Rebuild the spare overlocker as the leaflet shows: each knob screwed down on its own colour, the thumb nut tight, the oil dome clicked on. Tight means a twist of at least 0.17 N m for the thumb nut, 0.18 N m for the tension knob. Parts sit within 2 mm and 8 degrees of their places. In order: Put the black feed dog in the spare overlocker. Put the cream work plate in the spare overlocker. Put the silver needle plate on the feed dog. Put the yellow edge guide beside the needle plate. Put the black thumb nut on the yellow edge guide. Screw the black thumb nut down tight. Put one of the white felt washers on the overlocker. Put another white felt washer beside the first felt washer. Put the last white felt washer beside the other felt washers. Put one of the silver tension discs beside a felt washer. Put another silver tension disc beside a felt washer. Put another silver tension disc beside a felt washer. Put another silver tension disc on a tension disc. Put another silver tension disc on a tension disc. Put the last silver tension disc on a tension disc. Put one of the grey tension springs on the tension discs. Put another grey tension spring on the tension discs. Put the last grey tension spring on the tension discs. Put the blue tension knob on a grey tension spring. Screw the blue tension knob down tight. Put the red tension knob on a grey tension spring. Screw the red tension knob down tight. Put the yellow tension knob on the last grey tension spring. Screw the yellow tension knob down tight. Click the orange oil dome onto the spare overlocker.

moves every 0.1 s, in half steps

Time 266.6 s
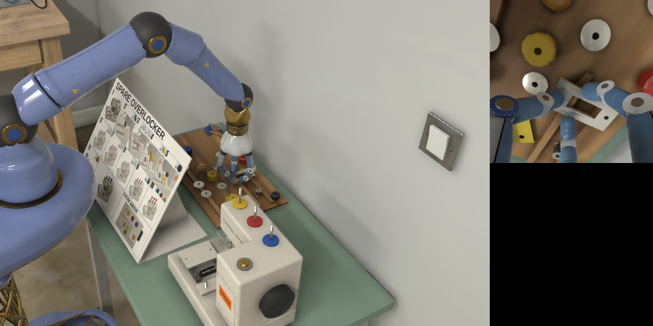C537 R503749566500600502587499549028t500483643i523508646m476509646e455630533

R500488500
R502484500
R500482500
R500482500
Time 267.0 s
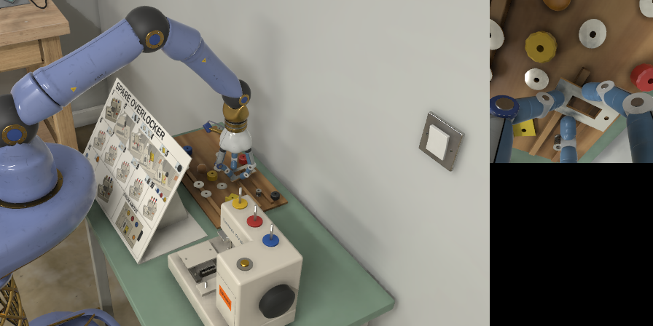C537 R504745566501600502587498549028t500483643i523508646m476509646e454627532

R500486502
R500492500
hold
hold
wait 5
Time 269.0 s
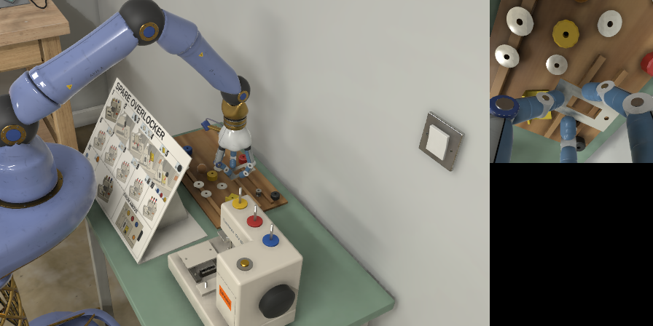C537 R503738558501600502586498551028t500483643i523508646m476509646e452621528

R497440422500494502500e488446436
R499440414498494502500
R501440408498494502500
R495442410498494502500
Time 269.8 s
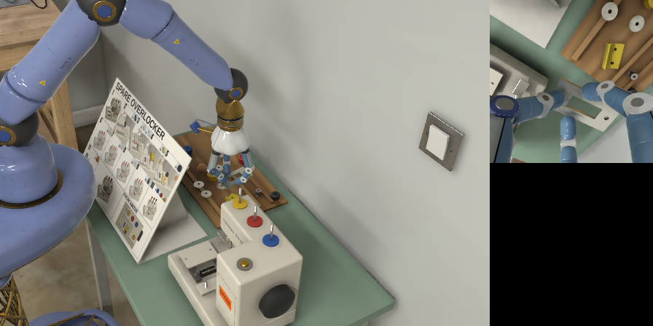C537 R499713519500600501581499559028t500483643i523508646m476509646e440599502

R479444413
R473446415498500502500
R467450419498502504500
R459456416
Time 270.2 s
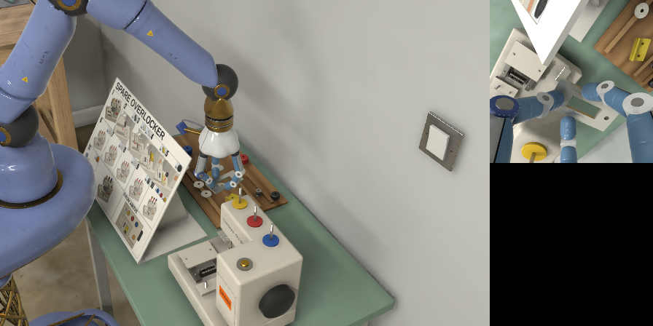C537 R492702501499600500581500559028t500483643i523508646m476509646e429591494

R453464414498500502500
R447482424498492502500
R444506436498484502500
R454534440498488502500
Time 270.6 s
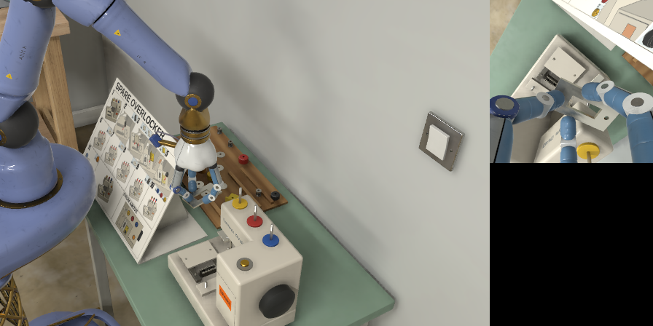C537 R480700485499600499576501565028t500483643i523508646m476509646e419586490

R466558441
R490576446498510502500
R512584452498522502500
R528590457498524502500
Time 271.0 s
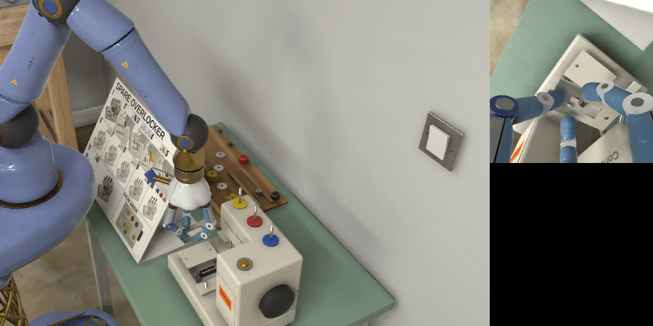C537 R479718473497600499582503557028t500483643i523508646m476509646e428592484

R537590461498522500500
R533580473498518500500
R521566487498514500500
R510538496498508498500
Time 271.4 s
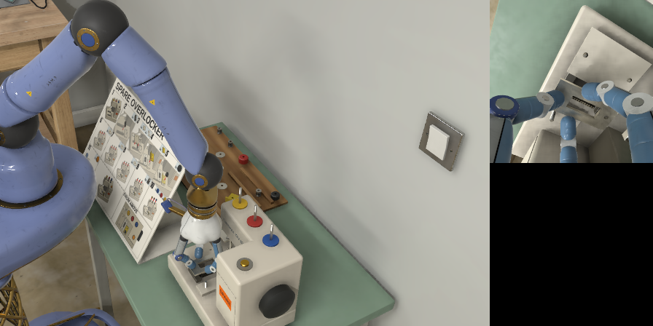C537 R485734468495600499588505547028t500483643i523508646m476509646e443603480

R504512498
hold
hold
hold
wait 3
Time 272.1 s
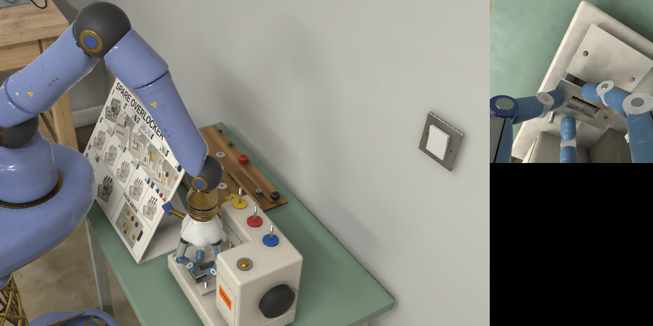C537 R485735468496600498588504547028t500483643i523508646m476509646e444604480

R500504504502500496500
R502508504504502492500
R502506502
hold
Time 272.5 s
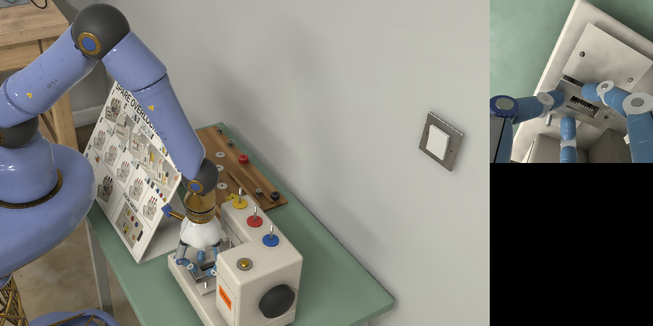C537 R486736468500600500589500546028t500483643i523508646m476509646e444605478

R500500502500500498500
hold
hold
R498500500
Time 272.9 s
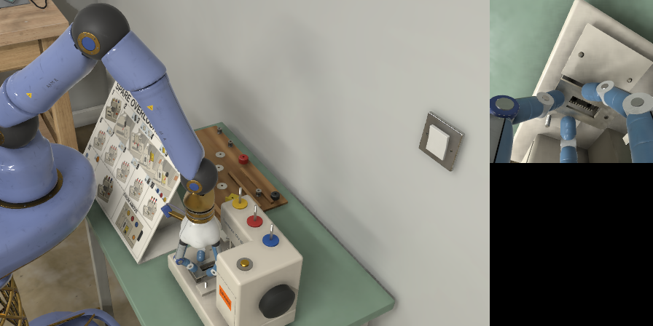C537 R486736469500600500589500546028t500483643i523508646m476509646e443604478

R498502502498500500500
R498506502
R500508502
R500506498
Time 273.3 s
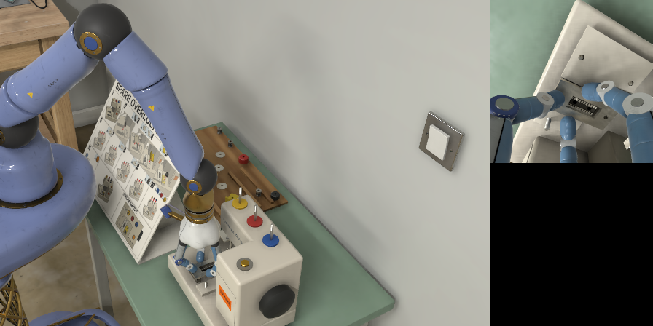C537 R485737469500600499589500546028t500483643i522508646m476509646e444605479

R502506498i489498496m511497496
Rt500496501i493500497m508499497
R500500500t500491503i500504500m502503499
Rt500488503i504506501m498505500
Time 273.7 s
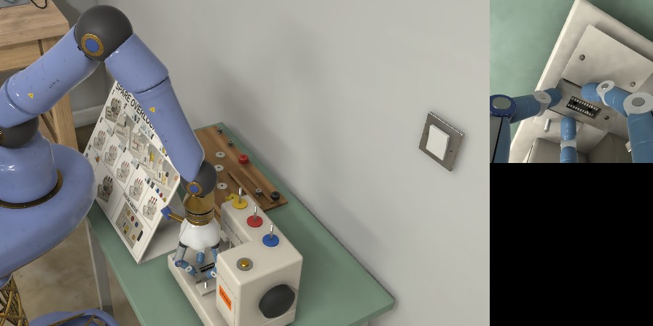C537 R485738469500600499589500546033t500477645i523508646m476511646e445605479

Rt500490502i505507501m498505500
Ri504507501m497504501
Ri504507501m499502500
hold
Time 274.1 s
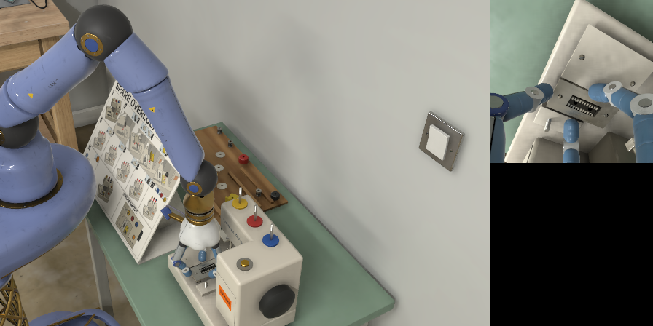C537 R485738469500600499589500546044t500470646i526515646m474515647e444605479

Ri503504501
hold
hold
R500466504500498500500t500505500i497498500m504497500
R500430510500494500500t500511500i491494500m509494500
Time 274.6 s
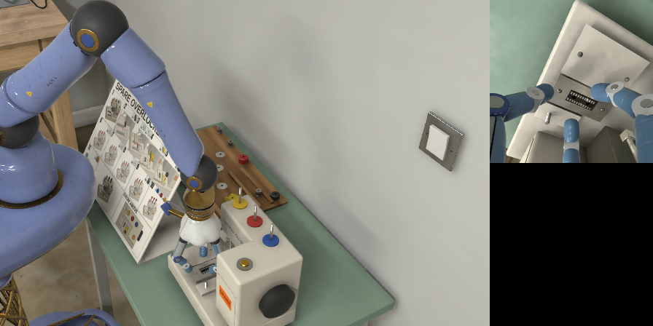C537 R485732469501600499588500547041t500472646i526516647m476514646e443603479

R493414518500490500500t500512500i490493500m510494500
R491410524500486500500t500505500i491494500m504498500
R493408530500484502500t500504500i496497500m504498500
R495408536500484502500t500503499i497498498m504498498
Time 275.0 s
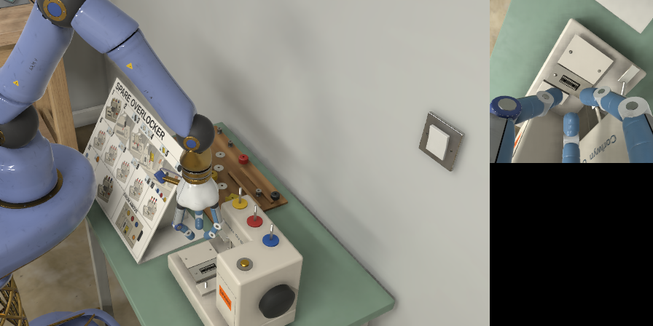C537 R484712475501600499583500556022t500482647i516509647m483510647e429592484

R502410548502484502500t500510496i490494494m512493494
R512418558502482502500t500501499i498499499m502499499
R525444569500478502500t500504498i493496497m506497497
R533470575500472502500t500495502i505503503m495503503
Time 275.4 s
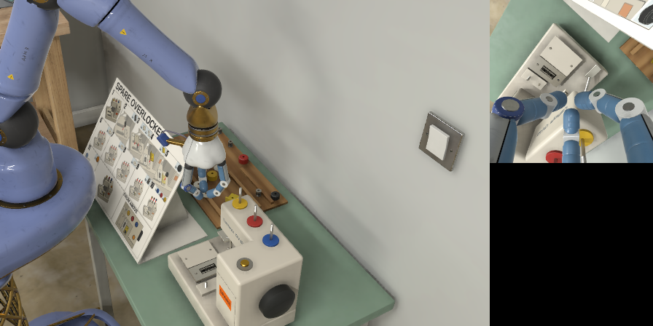C537 R487697488501600499573500568008t500487644i510506643m490506643e421587490

R533494569502468502500t500500501i500500501m500500501
R530508563502464500500t500496502i505503503m495503503
R528520563502464500500
R528528565500464500500e540522506
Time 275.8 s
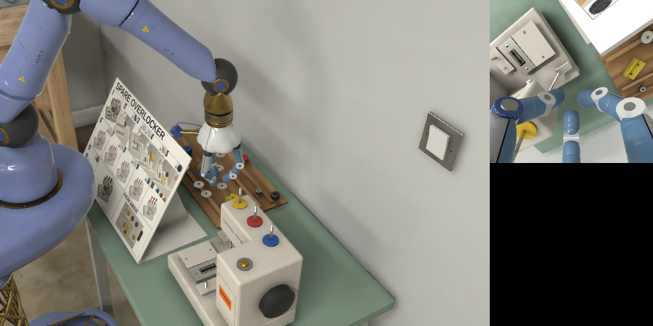C537 R494700503500600500553500585017t500483646i514508646m486508646e427590493

R525534567500464500500
R523536567502464500500
R523540569502464500500
R524544565500464498500
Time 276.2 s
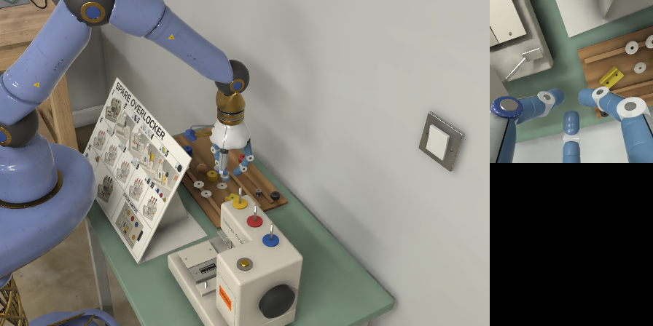C537 R500708517499600500527500596019t500482646i515509646m485509646e437597495

R520546557500464498500
R512548550500464500500
R506548544500466500500
R504550544502466498500
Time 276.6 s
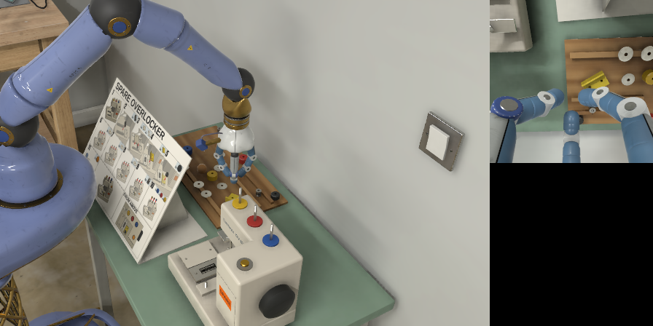C537 R502719528499600499500501600019t500482646i515509646m485509646e446604500

R502552540502464498500
R499554536500464498500
R497556534500464500500
R497554532500464500500
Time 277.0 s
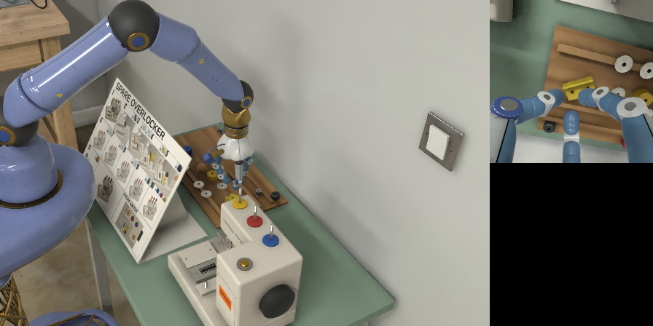C537 R502732536499600499472500596019t500482646i515509646m485509646e453612503

R495556526500466500500
R493556522500466498500
R495552516502472498500
R498546506500480500500
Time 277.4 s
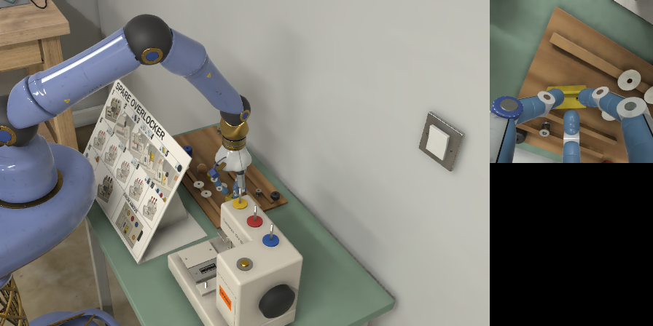C537 R501744540499600499451500587019t500482646i515509646m485509646e458621506

R498526502500490500500
hold
R500500500
hold
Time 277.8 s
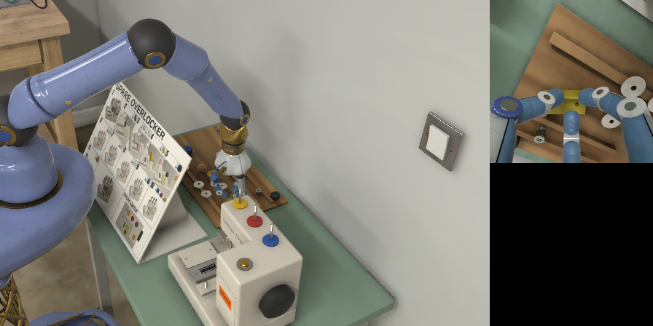C537 R501746540499600499449500586019t500482646i515509646m485509646e460623506

R500502498
R498510498
R498518496
R500518496
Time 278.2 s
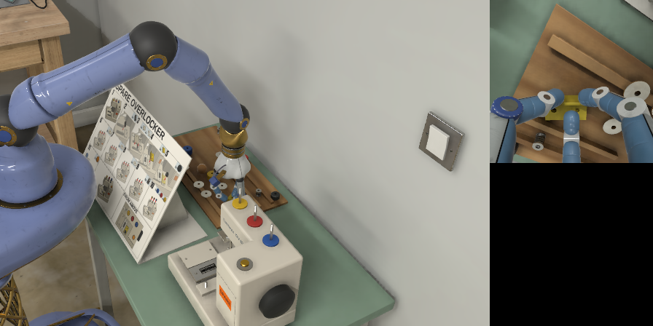C537 R501749540499600499449500586019t500482646i515509646m485509646e460624507

R500512498
hold
hold
R500500500t500502500i498499500m502499500
Rt500504500i496498500m504498500
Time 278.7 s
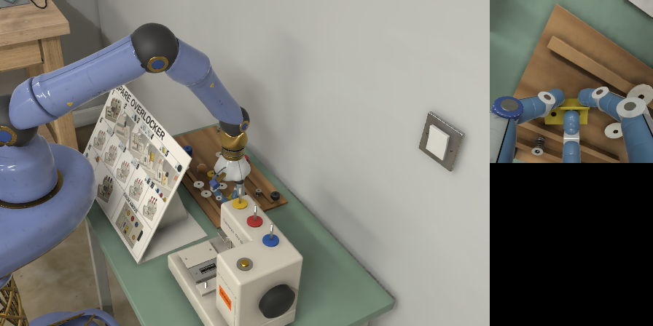C537 R501750540499600499449500586017t500483646i514508646m486508646e461625507

Rt500504500
Rt500504500i496498500m504498500
Rt500501500i499499500m500499500
Rt500503499i495497498m504497498
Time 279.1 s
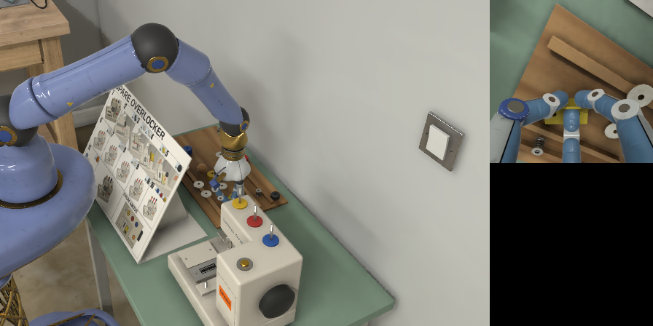C537 R501750540499600499449500586009t500487646i511506647m489507646e461625507

Rt500505497i493496496m507496496
Rt500505498
hold
hold
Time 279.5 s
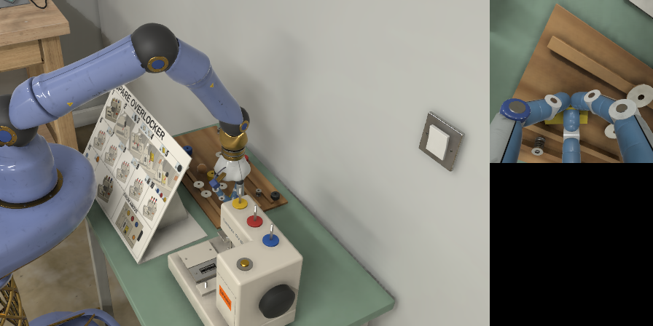C537 R501750540499600499449500586004t500490645i508503645m490506646e461625507

R500498500
R500492500m506496497
R500486500
R500480498
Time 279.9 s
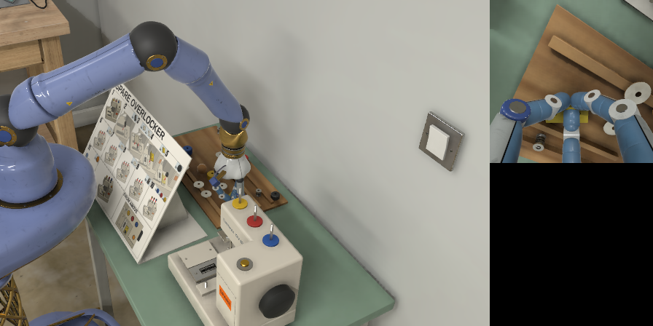C537 R501748540499600499449500586004t500490645i508503644m490506646e460624507

R500474498
R498474498
R500478500i496500499
R502486500
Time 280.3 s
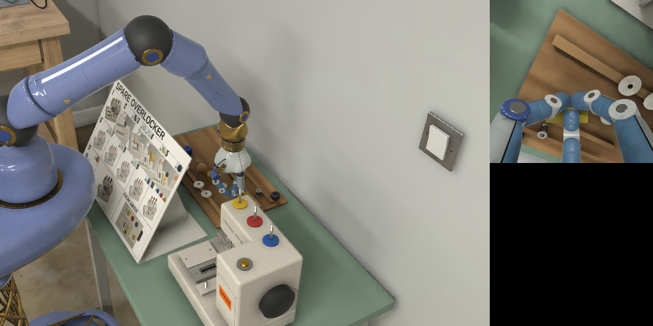C537 R501743539499600499449500586004t500490645i508503645m490506646e458621506

R500494500500498500500
hold
R500500500500500500500
R500498498500502500500
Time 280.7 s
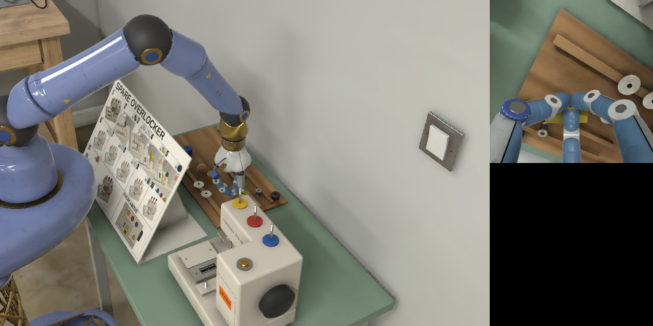C537 R501742539499600499448500586004t500490645i508503645m490506646e458620505

R502480490500512500500
R505460480500524500500
R507446476500532500500
R507440474500534500500
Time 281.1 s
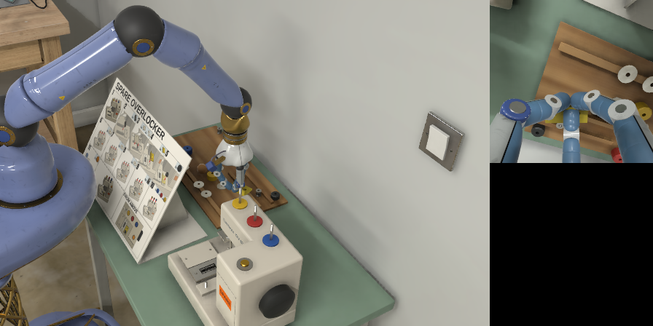C537 R502733535500600500466500594004t500490645i508503645m490506646e455615503

R503440470502536500500
R501440466502536500500
R501440464500536500500
R499442466500536500500i496501498
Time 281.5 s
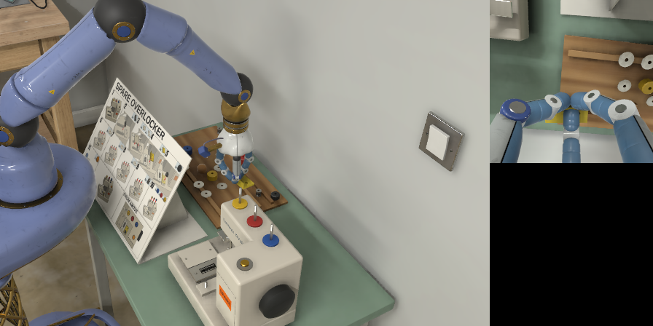C537 R502720528500600500493500600004t500490645i508503645m490506646e448606499

R495444466500536500500
R491444462500536500500
R486448457500536500500
R482454449500536500500
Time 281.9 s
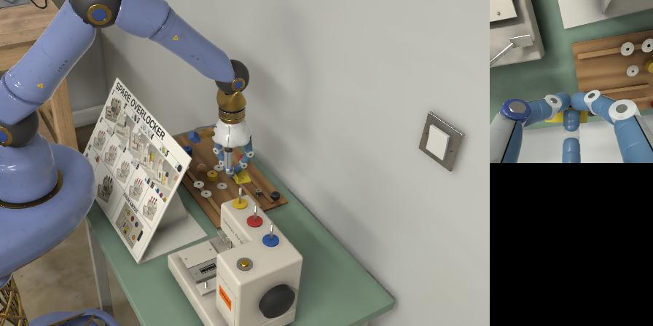C537 R500708519501600501521499598004t500490645i507504645m490506646e439598497

R478456443500536500500
R476458443500536500500
R472462441500536502500
R468466441500536502500
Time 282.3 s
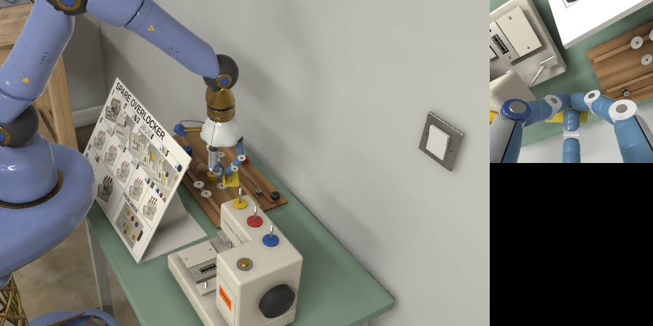C537 R494699507502600501547499588004t500490645i507504644m490506646e429591494

R468470441500536500500
R468474439498536500500
R470484439498536500500
R474492439500536500500
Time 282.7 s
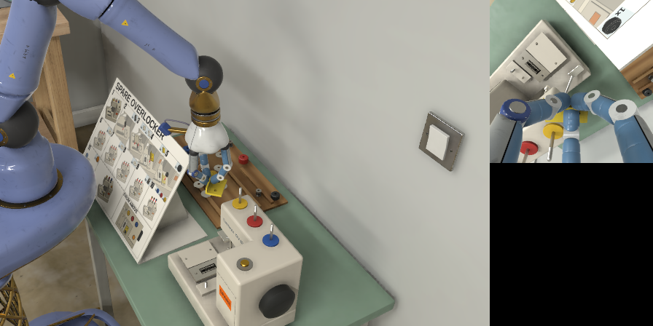C537 R487695493503600500569498572003t500490645i507504644m490506646e419586492

R478500441500536500500
R482508443498536500500
R486526443498536500500i497501499
R492544442500536500500
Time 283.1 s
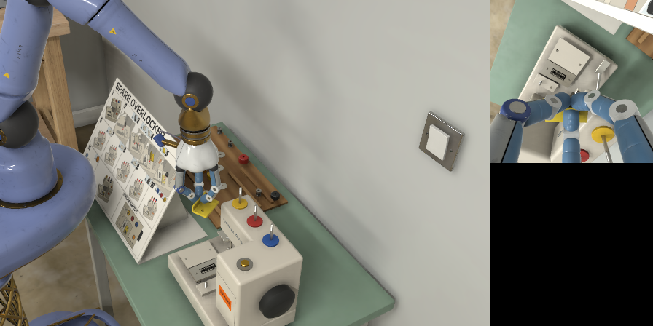C537 R484699481503600499587498550004t500490645i507504645m490506646e417586490

R502562444500536500500
R512572450498536500500e555528474
R520578459498536498500
R523578465498536498500
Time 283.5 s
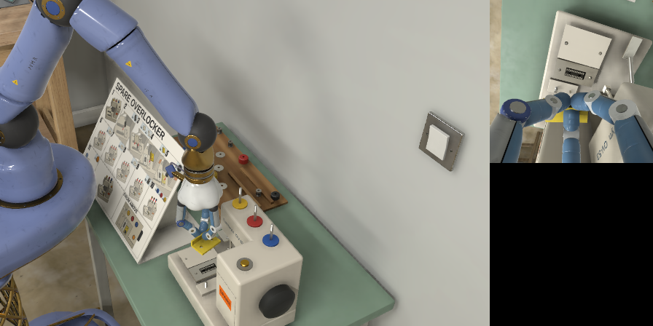C537 R487715470502600498597498524004t500490645i508504645m490506646e429592484

R523572471498536498500
R523566479498534498500
R517558487498528498500
R510546492498520498500
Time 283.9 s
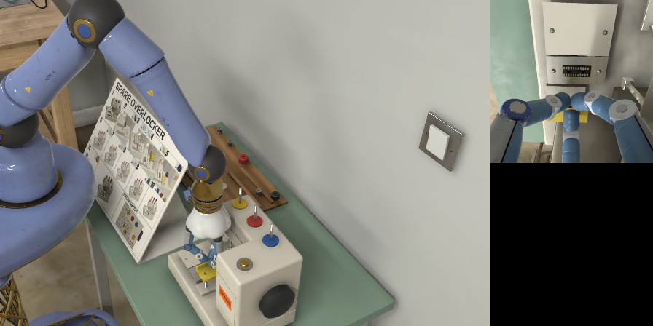C537 R491729465502600497600498501004t500490645i508504645m490506646e441601482

R504526498498510498500
hold
hold
R500498502500500500500
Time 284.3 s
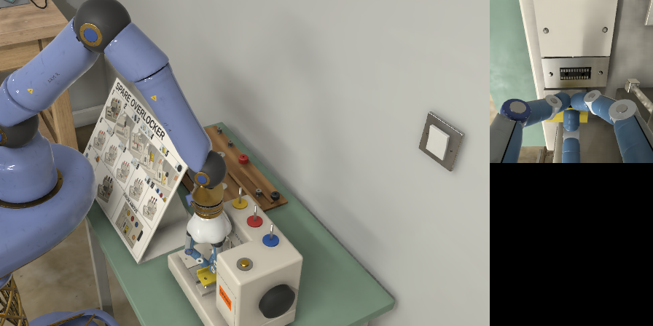C537 R491731465503600496600497498004t500490645i508504645m490506646e443603483

hold
hold
R500502502496500502500
R500506504492500504500
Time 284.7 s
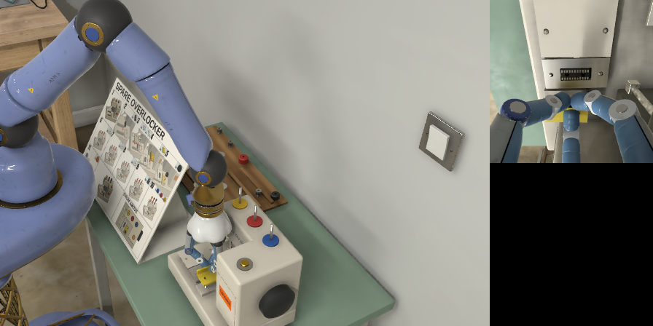C537 R491732466501600494600499498004t500490645i508504645m490506646e444603484

R502510504
R500514502
R498516498
R498514500
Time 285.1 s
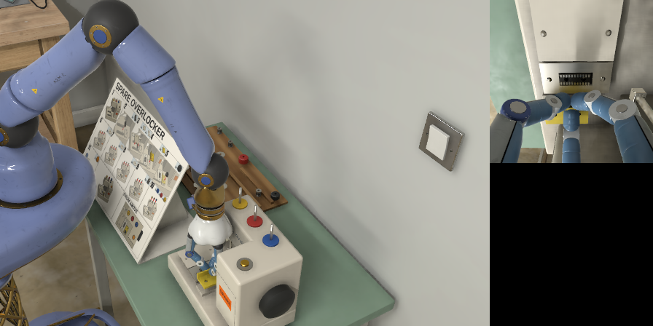C537 R491735466501600492600499498004t500491645i508504645m490506646e446605485

R500512500m507495496
R498510500
R498508500
R500506500i498501500m505496497
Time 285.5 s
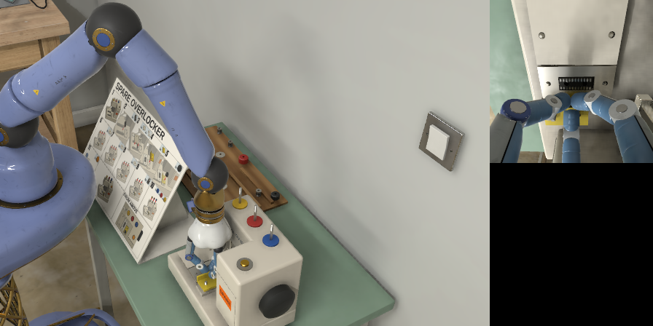C537 R491737466501600492600499498003t500491645i508504645m490506646e447607485

R500502500t500501500i499500500m502499499
Rt500499500i501500500m499500500
Rt500498500i501501500m499501500
Rt500498500i502501500m499501500
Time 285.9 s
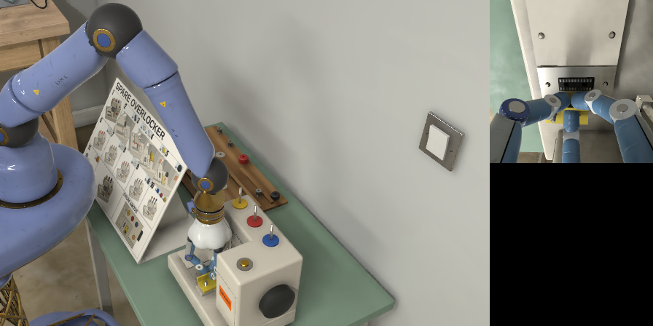C537 R491737466501600492600499498007t500489645i509504645m488507646e448607485

Rt500497500i503502500m498501500
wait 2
Rt500498500i502501500
Rt500498501i502502501
Rt500497501i503502501m499501500
